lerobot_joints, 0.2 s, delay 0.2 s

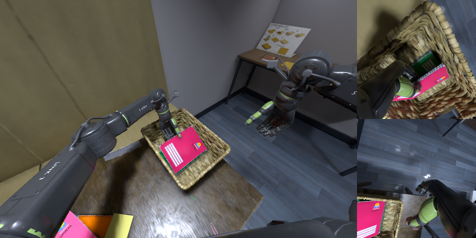R joints 106 79 -92 117 -82 101 -57, 368 -336 1003, -5 59 -81, 7 -80 -59, 80, tips 15 0 124, 21 94 125, 4 94 126, -12 95 122, -27 94 107. L joints 72 -1 -78 42 -85 92 -109, 477 -68 839, -76 -48 -44, -39 -20 90, 6, tips 15 -39 124, 20 -58 126, 4 -61 122, -13 -57 122, -27 -58 109. Torso joints 386. Base. Head -8 46. Camera 103 -14 1356, 69 -9 -72, -14 -99 0
{"right_j1.pos": 106.0, "right_j2.pos": 79.3, "right_j3.pos": -91.9, "right_j4.pos": 116.7, "right_j5.pos": -81.7, "right_j6.pos": 101.4, "right_j7.pos": -56.9, "right_grip.pos": 83, "right_thumb_x.pos": 14.6, "right_thumb_y.pos": -0.5, "right_thumb_z.pos": 124.3, "right_index_x.pos": 21.1, "right_index_y.pos": 94.5, "right_index_z.pos": 124.8, "right_middle_x.pos": 4.4, "right_middle_y.pos": 94.3, "right_middle_z.pos": 125.6, "right_ring_x.pos": -12.4, "right_ring_y.pos": 94.6, "right_ring_z.pos": 121.8, "right_little_x.pos": -27.4, "right_little_y.pos": 94.4, "right_little_z.pos": 107.3, "left_j1.pos": 72.4, "left_j2.pos": -0.7, "left_j3.pos": -77.7, "left_j4.pos": 41.6, "left_j5.pos": -84.6, "left_j6.pos": 91.6, "left_j7.pos": -108.9, "left_grip.pos": 6, "left_thumb_x.pos": 14.5, "left_thumb_y.pos": -38.5, "left_thumb_z.pos": 124.1, "left_index_x.pos": 20.3, "left_index_y.pos": -57.8, "left_index_z.pos": 126.1, "left_middle_x.pos": 3.9, "left_middle_y.pos": -60.8, "left_middle_z.pos": 122.2, "left_ring_x.pos": -12.9, "left_ring_y.pos": -57.3, "left_ring_z.pos": 121.8, "left_little_x.pos": -26.8, "left_little_y.pos": -58.0, "left_little_z.pos": 108.9, "t1.pos": 385.7, "forward.pos": 0.0, "left.pos": 0.0, "turn_left.pos": 0.0, "pan.pos": -8.0, "tilt.pos": 45.9}

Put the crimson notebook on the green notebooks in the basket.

{"right_j1.pos": 106.0, "right_j2.pos": 79.3, "right_j3.pos": -91.9, "right_j4.pos": 116.7, "right_j5.pos": -81.7, "right_j6.pos": 101.4, "right_j7.pos": -56.9, "right_grip.pos": 83, "right_thumb_x.pos": 14.6, "right_thumb_y.pos": -0.4, "right_thumb_z.pos": 124.3, "right_index_x.pos": 21.2, "right_index_y.pos": 93.7, "right_index_z.pos": 124.6, "right_middle_x.pos": 3.8, "right_middle_y.pos": 94.4, "right_middle_z.pos": 125.1, "right_ring_x.pos": -12.4, "right_ring_y.pos": 93.8, "right_ring_z.pos": 122.0, "right_little_x.pos": -28.0, "right_little_y.pos": 95.5, "right_little_z.pos": 107.1, "left_j1.pos": 72.4, "left_j2.pos": -0.6, "left_j3.pos": -77.7, "left_j4.pos": 41.7, "left_j5.pos": -84.6, "left_j6.pos": 91.7, "left_j7.pos": -108.8, "left_grip.pos": 27, "left_thumb_x.pos": 14.4, "left_thumb_y.pos": -26.6, "left_thumb_z.pos": 124.0, "left_index_x.pos": 20.5, "left_index_y.pos": -69.6, "left_index_z.pos": 125.0, "left_middle_x.pos": 3.9, "left_middle_y.pos": -67.6, "left_middle_z.pos": 124.4, "left_ring_x.pos": -12.9, "left_ring_y.pos": -66.7, "left_ring_z.pos": 121.7, "left_little_x.pos": -27.7, "left_little_y.pos": -68.4, "left_little_z.pos": 108.9, "t1.pos": 385.7, "forward.pos": 0.0, "left.pos": 0.1, "turn_left.pos": 0.0, "pan.pos": -7.8, "tilt.pos": 45.9}
